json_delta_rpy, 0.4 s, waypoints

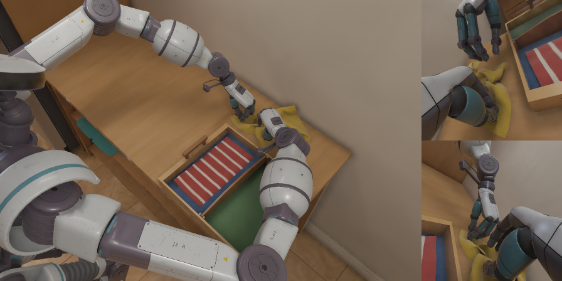R 806 -260 85, 23 34 -91, 52 75 40, 30, tips 21 33 153, 29 83 154, 6 84 155. L 835 -124 21, 1 -3 -100, -31 95 -3, 0, tips 21 -55 153, 30 -65 155, 6 -60 154. Base. Camera 104 -692 1114, 41 42 -81, 71 -71 -1

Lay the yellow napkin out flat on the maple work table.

{"right": {"position": {"x": 3.6, "y": 0.7, "z": -40.2}, "rotation": {"roll": 0.5, "pitch": -0.7, "yaw": -0.3}, "thumb": {"thumb_x": 0.1, "thumb_y": -0.2, "thumb_z": 0.0}}, "left": {"position": {"x": 0.5, "y": -0.1, "z": -3.6}, "rotation": {"roll": 0.1, "pitch": 0.0, "yaw": 0.0}, "thumb": {"thumb_x": 3.3, "thumb_y": -24.6, "thumb_z": -10.4}, "index": {"index_x": -1.5, "index_y": 17.2, "index_z": -7.6}, "middle": {"middle_x": 0.9, "middle_y": 7.3, "middle_z": -4.0}}}
